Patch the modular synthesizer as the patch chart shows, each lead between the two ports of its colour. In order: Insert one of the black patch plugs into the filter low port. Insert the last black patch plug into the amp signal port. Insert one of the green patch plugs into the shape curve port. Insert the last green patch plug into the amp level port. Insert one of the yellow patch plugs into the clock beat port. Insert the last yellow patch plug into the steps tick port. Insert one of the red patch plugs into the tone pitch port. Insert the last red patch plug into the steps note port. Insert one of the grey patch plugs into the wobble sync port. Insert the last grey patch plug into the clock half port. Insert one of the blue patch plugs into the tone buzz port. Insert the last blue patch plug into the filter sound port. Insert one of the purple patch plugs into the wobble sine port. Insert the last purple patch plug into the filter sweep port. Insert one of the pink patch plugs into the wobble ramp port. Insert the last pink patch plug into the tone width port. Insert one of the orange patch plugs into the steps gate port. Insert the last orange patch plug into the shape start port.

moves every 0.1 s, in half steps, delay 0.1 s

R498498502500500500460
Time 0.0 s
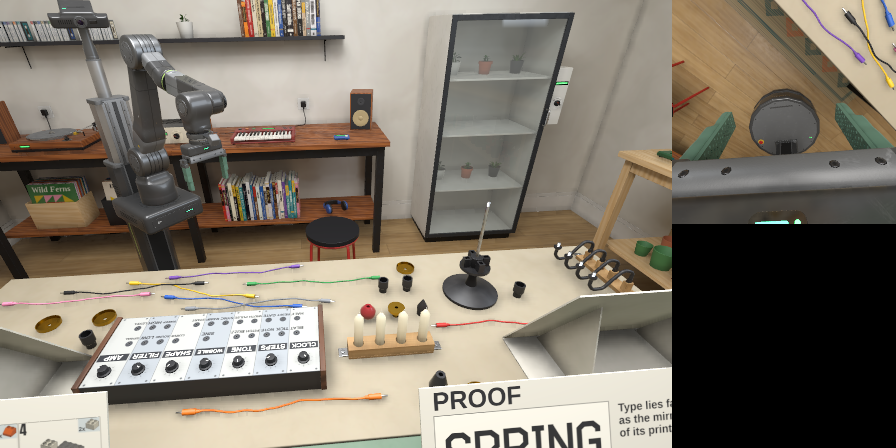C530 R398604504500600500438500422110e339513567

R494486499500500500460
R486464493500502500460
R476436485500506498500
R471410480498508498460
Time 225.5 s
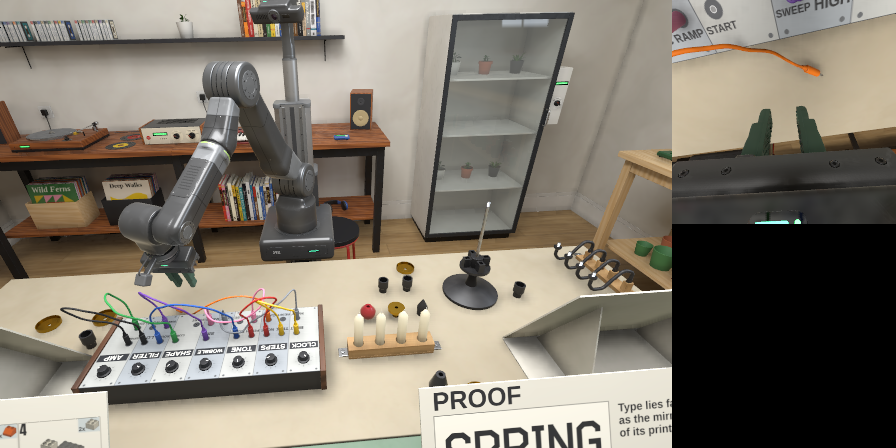C530 R402640426502594533400501504026e439529461

hold
R495496497500484502500
R489494498502468502500
R485504499504454501500
R479514498504442501500
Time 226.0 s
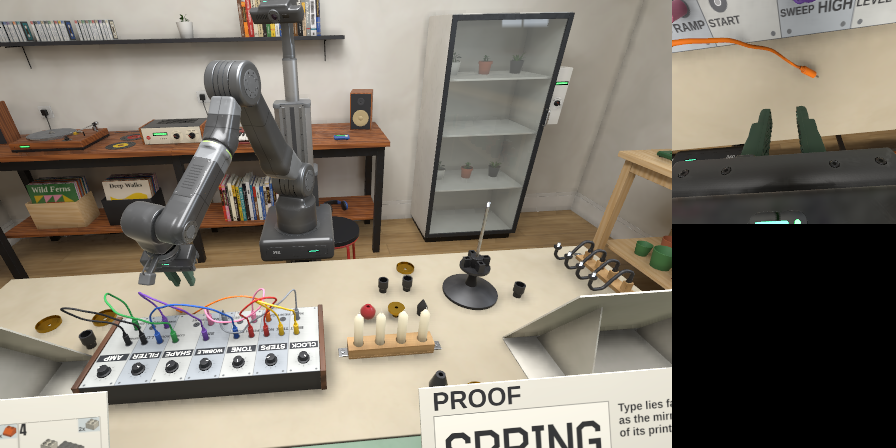C530 R400639426496594534401500488026e440529461

R477514497507436503500
R477512499507436505500
R479516496505438505500
R480520494505442505500
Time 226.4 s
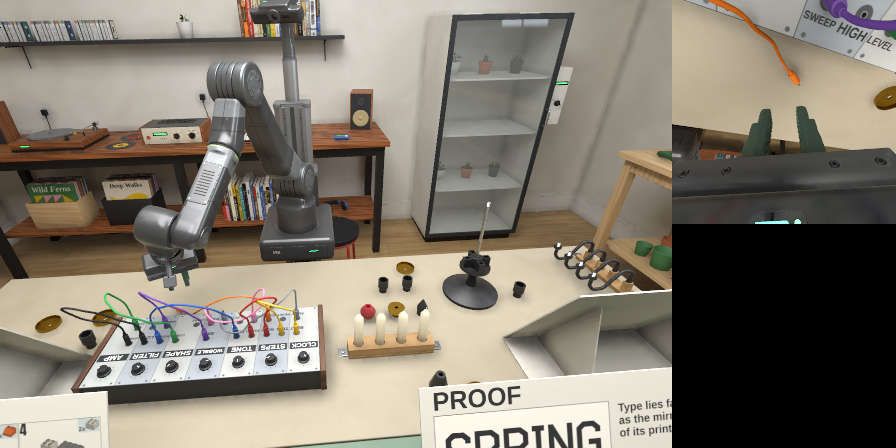C530 R395642426478592532418500443026e442529460

R485530495505456503500
R489538498503474503500
R494528499500490502500
hold
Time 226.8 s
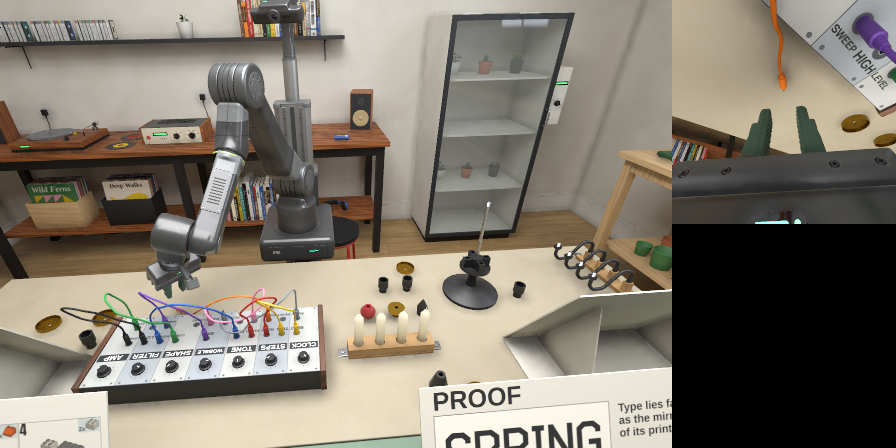C530 R392649426468591527437500422026e442531458

R500502498500500500500
hold
R500506498
R498526500503502503500
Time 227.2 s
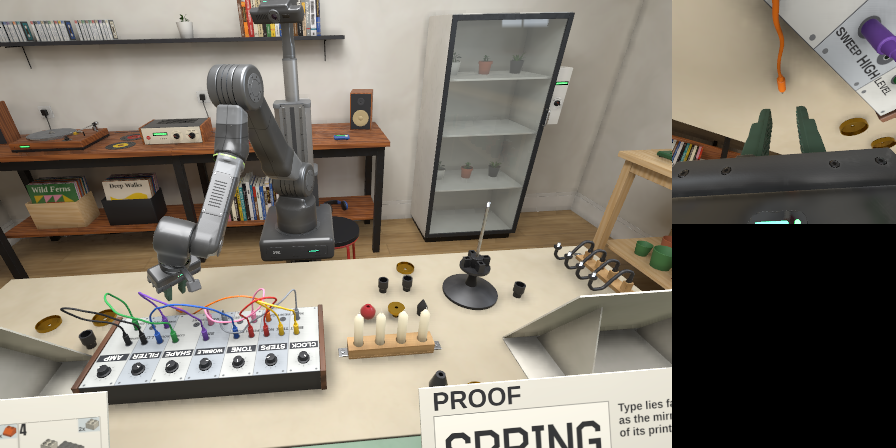C530 R392649426468591526437500422026e442531458

R495548503503502505500
R492556502503502505500
R494552501
R496544501
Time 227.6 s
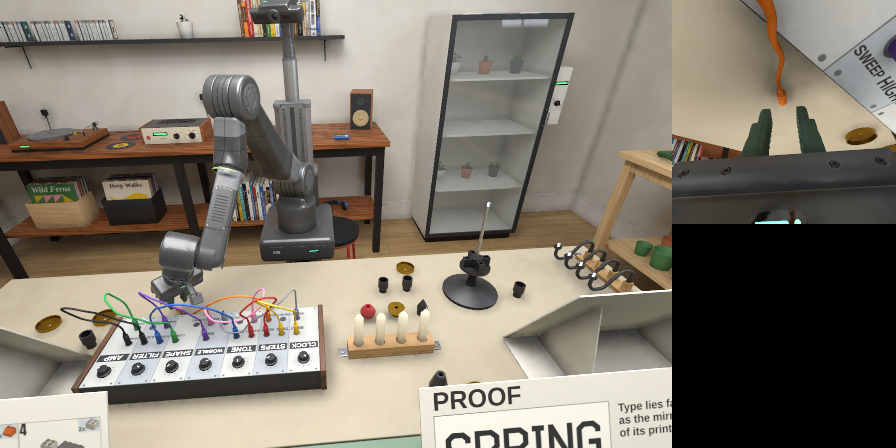C530 R391660427465589529436500423026e440537451

R496534501
R498520498
hold
hold
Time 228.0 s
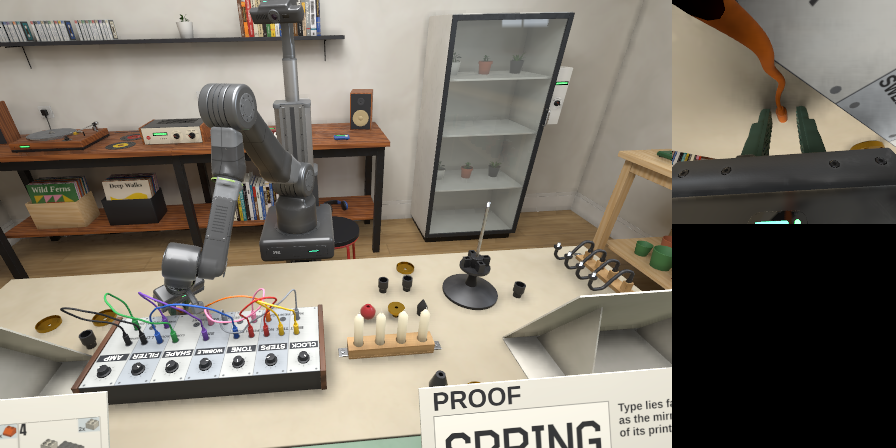C530 R390664428465589529436500423026e438540449

R500502498500500500474
hold
hold
hold
hold
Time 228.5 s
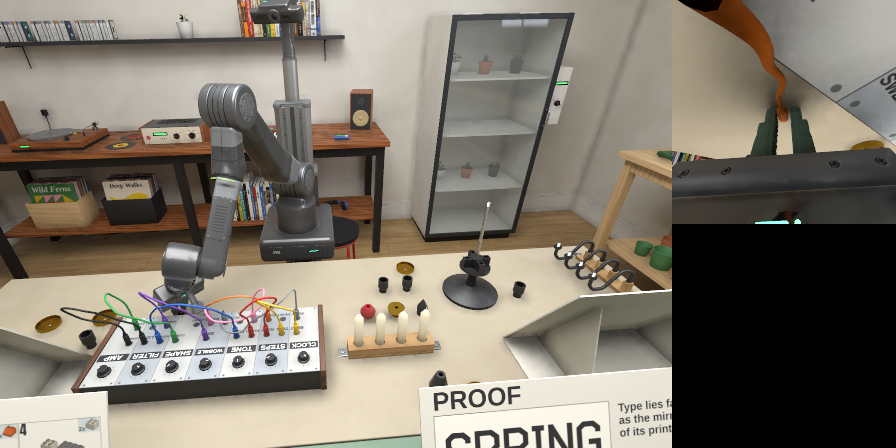C530 R390664428465589529436500423010e438540449

hold
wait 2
R505486495497504497500
R509470494492508490500
R515474495481516479500
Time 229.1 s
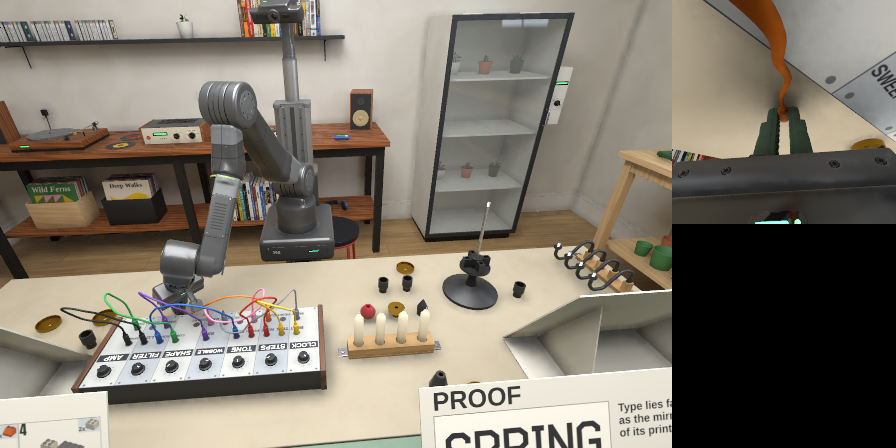C530 R391661427469591527434500425010e439537452

R523486491471524469500
R530488486464526465500
R537482480460528466500
R544462466459530470500
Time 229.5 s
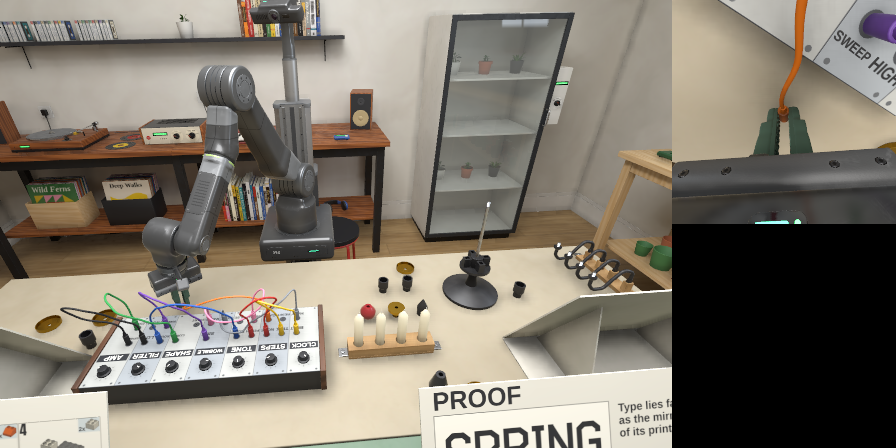C530 R397657425496600505421499439010e436529462

R549442453459530472500
R548438445458530474500
R543444442454530475500
R539454441452528477500
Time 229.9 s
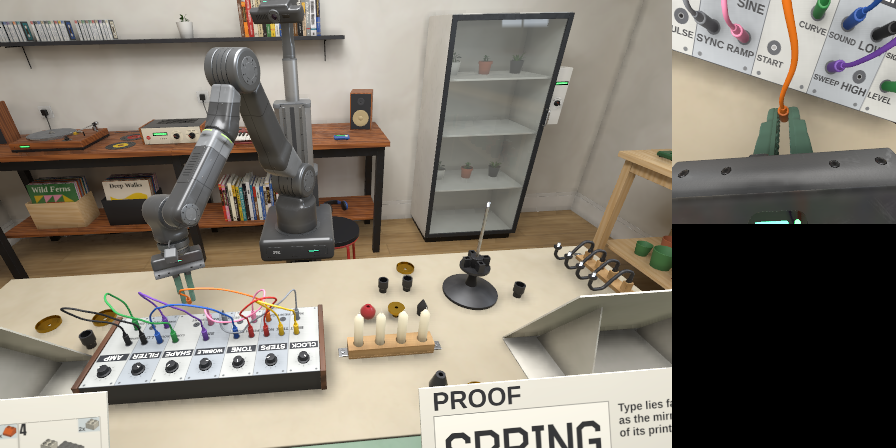C530 R407644414512595471408499460010e438521474

R535462444453528481500
R532478448456528485500
R525496456461524488500
R514518470472516494500
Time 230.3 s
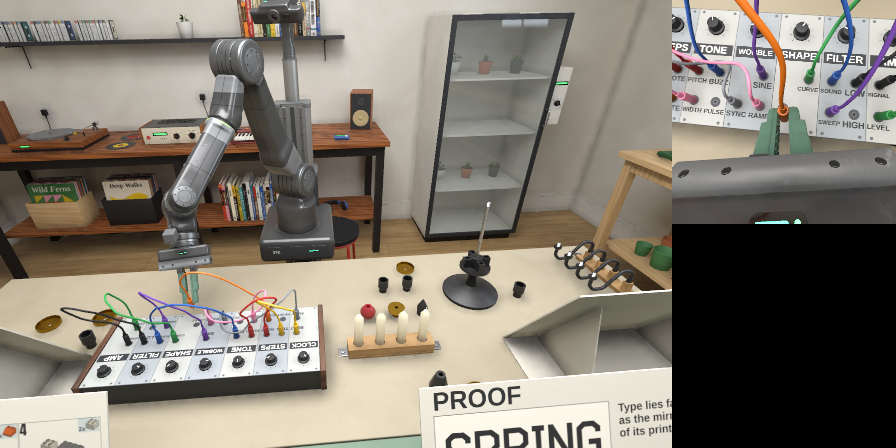C530 R414639403513578439402500480010e439519478

R506532482483510497500
R504526489
hold
hold
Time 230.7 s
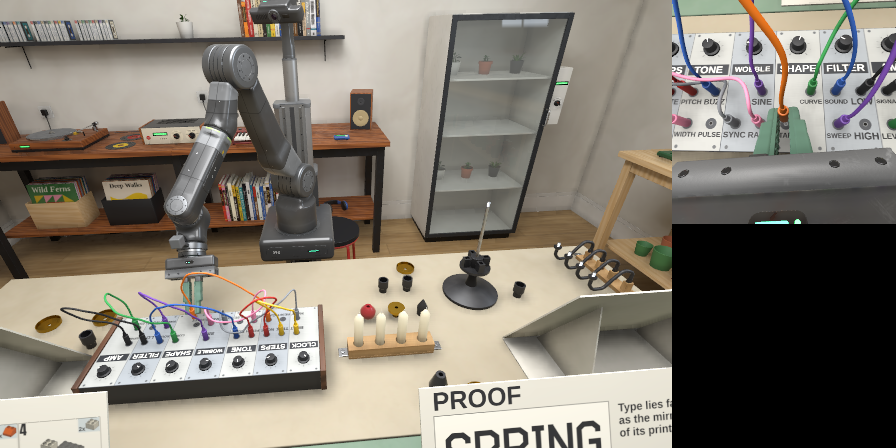C530 R414643401511573432401500484010e436521475

hold
R500510500498500500500
R498518500497500503500
R498520498
R501516496
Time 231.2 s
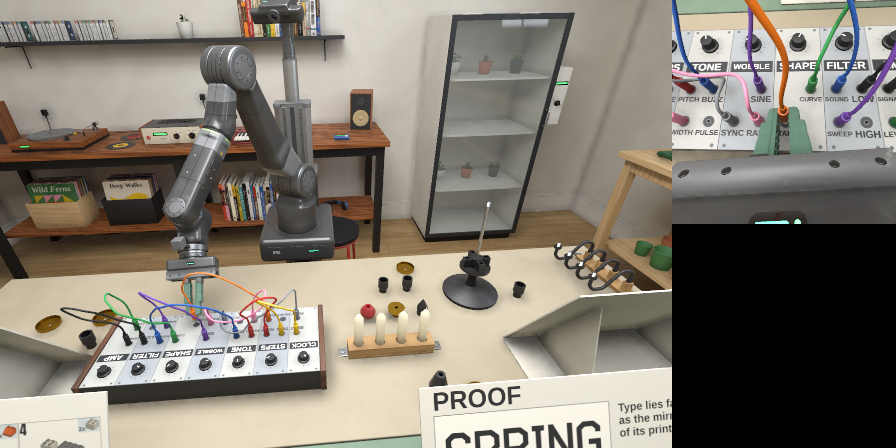C530 R414645402510572431401498484010e434522473

R501512496
R501512496
R501510496
hold
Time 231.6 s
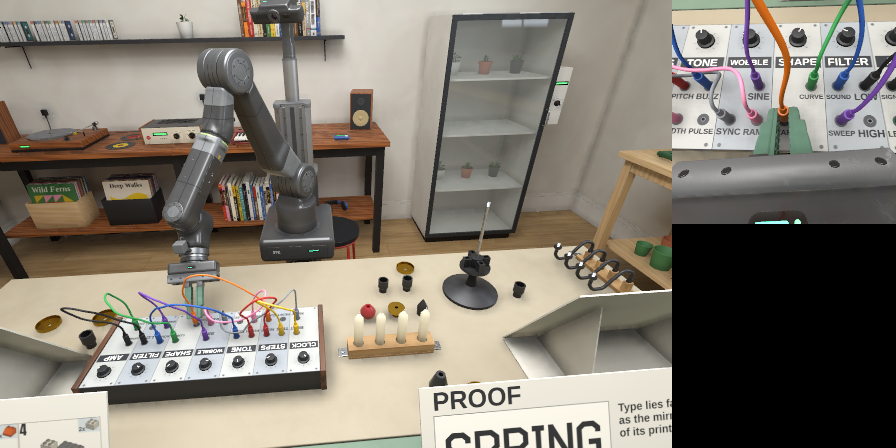C530 R414647401510572431401498484010e433523472

hold
R501510496
R499516496
R499520496
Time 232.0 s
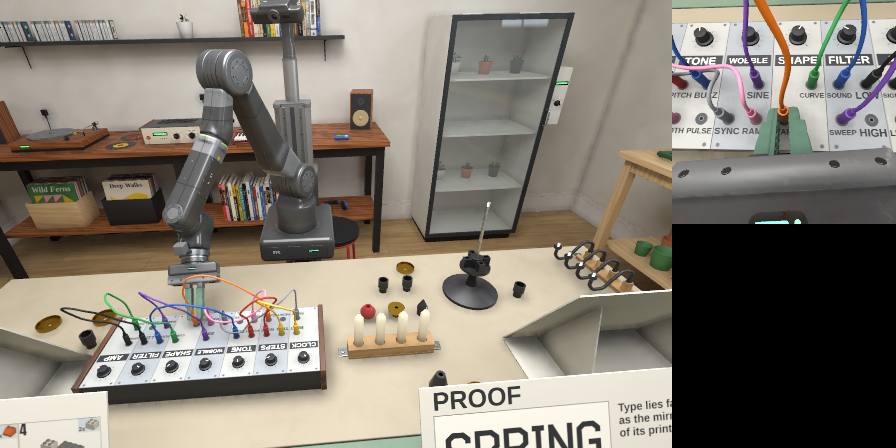C530 R414648401510571431401498484010e432524471

R499522496
R499518496
R499520496
hold
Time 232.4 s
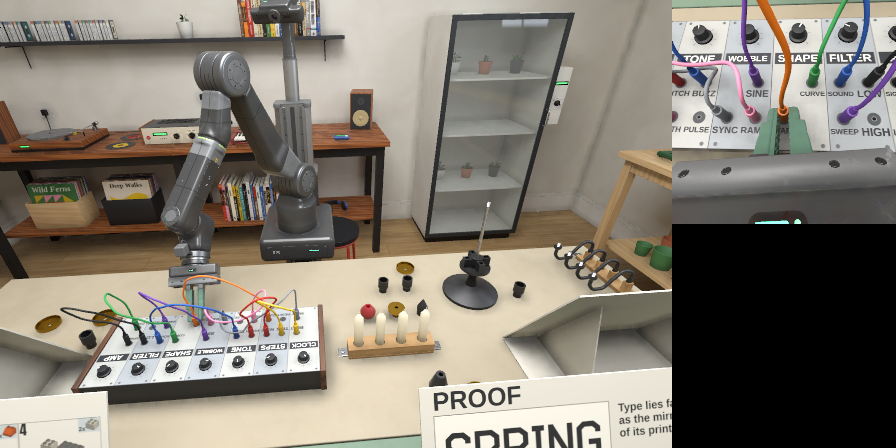C530 R414649401510570430401498484010e431525471

hold
R499516496
R497510497
hold
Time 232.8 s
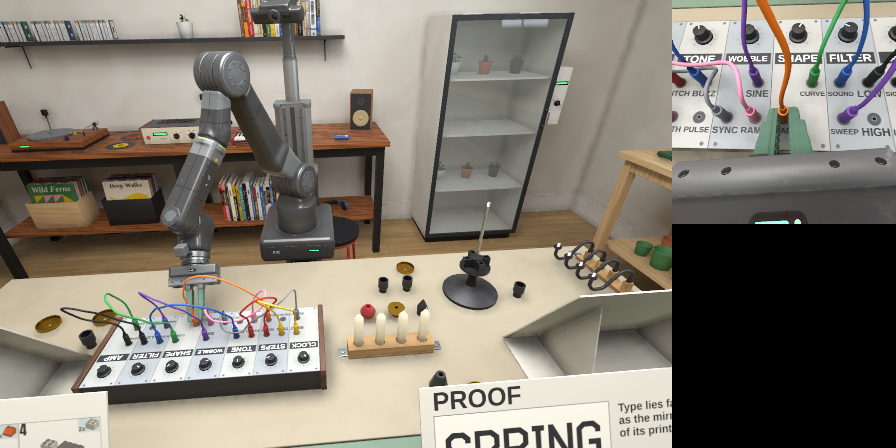C530 R414649401510571430401498484010e431525471

hold
hold
R497508497502500502516
hold
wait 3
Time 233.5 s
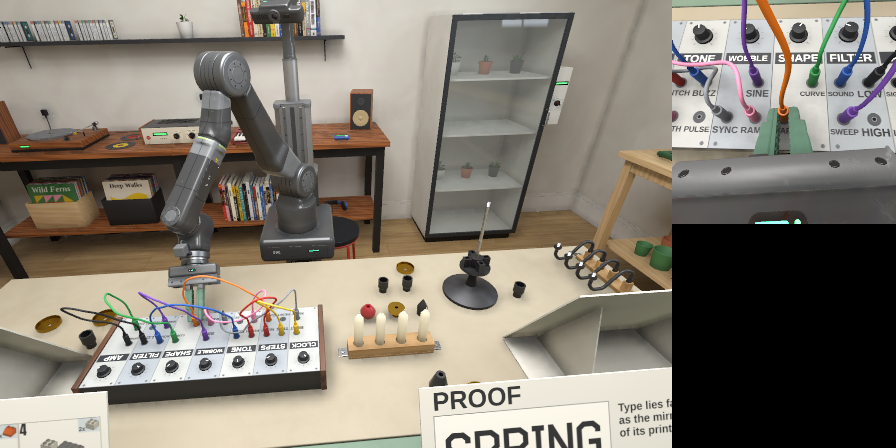C530 R414649402510571431401498484022e431525471

hold
R501492504502500500500
R502474518503498497500
R500450531503496495500
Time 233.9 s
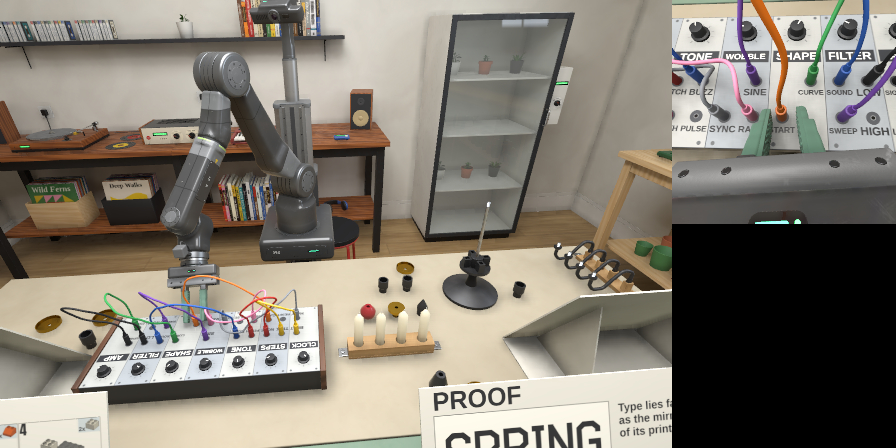C530 R414648402511572431401499483026e432523473

R498430541503494497500
R502412540509488502500
R511400534518480506500
R512398530524480507500
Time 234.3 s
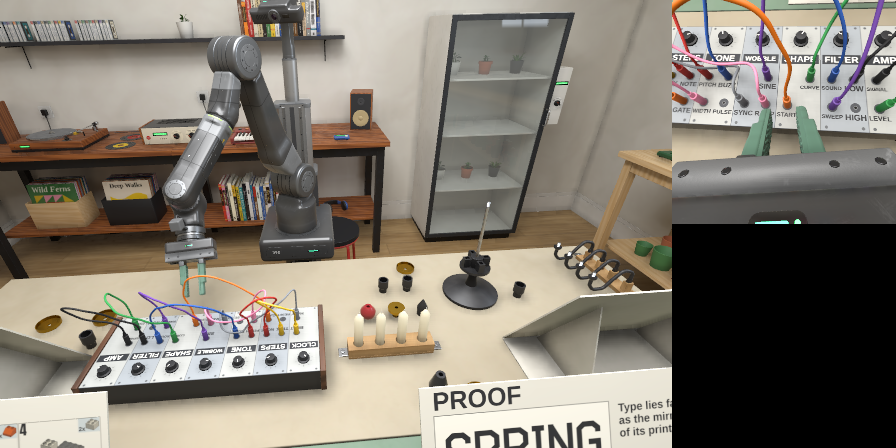C530 R414631412516575436403500476026e442512490

R506400527524486507500
R501410522520494506500
R501426514513498503500
R501454506509498502500
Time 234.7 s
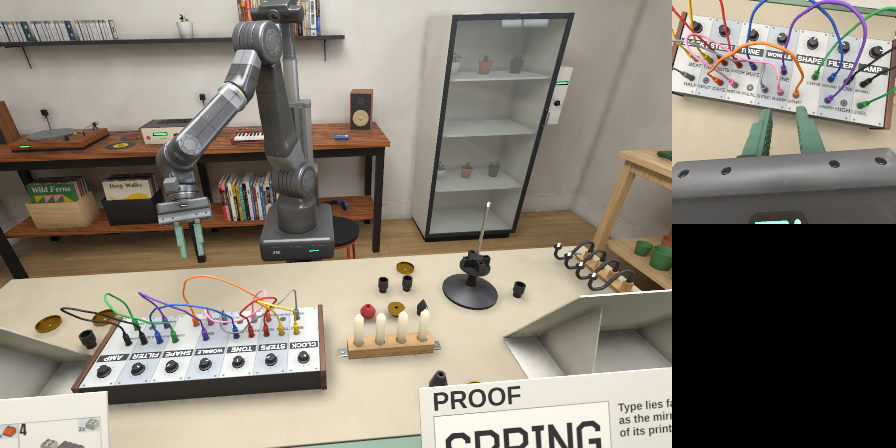C530 R415609418517585450405500468026e451507504

hold
R500502498502500502500
hold
hold
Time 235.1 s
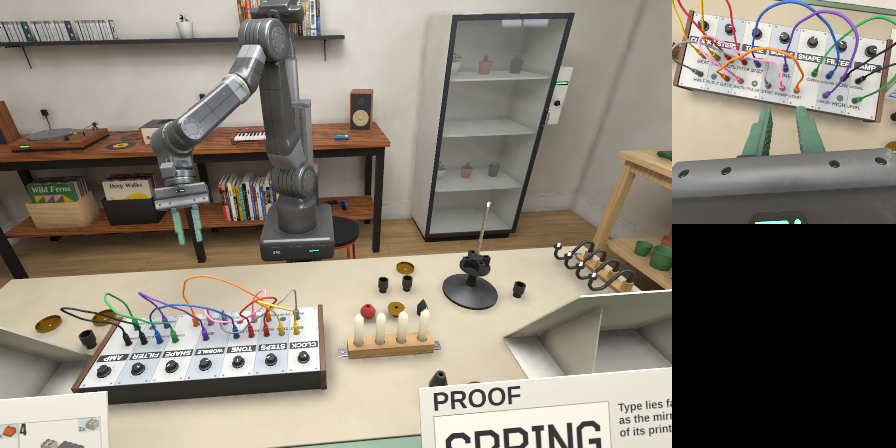C530 R415606419517586452406500467026e451507505

hold
hold
hold
hold
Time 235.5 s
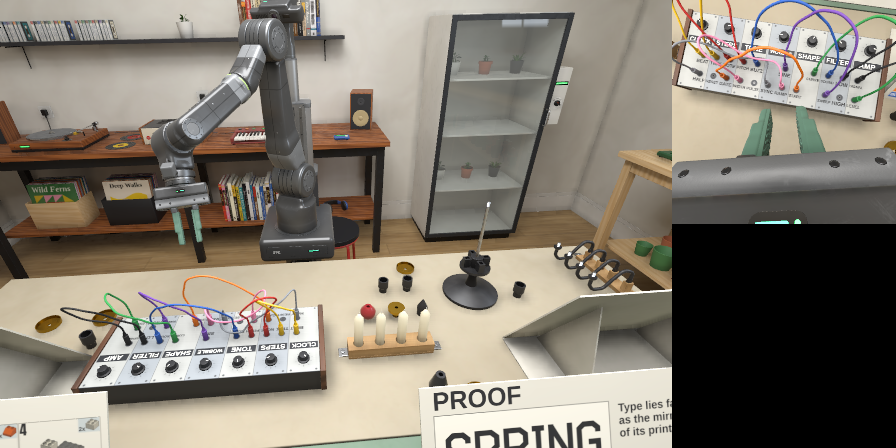C530 R415605419517586452406500467026e451507505

hold
hold
hold
hold
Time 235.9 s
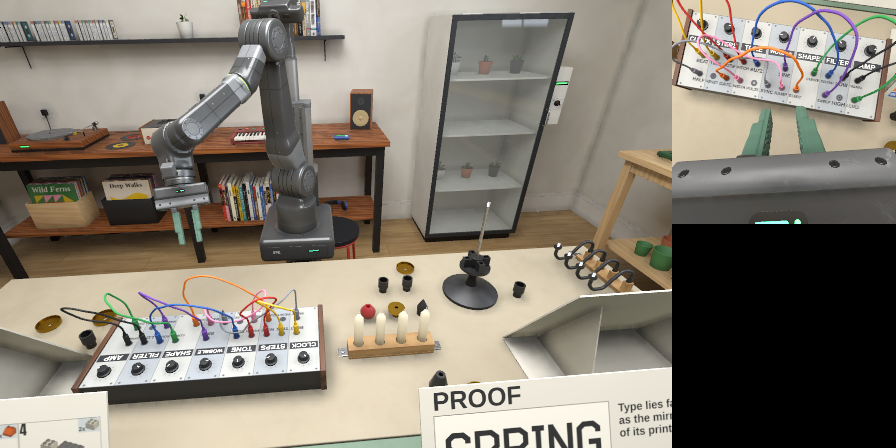C530 R415605419517586452406500467026e451507505

done
